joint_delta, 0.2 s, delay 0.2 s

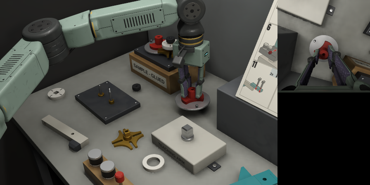R joints -24 96 86 76 85 95 126, 813 -150 66, 0 0 -100, -3 100 0, 24. Torso joints 619. Base. Camera 12 -597 664, 66 52 -54, 57 -82 -10

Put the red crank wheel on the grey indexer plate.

R488529483502475522363490
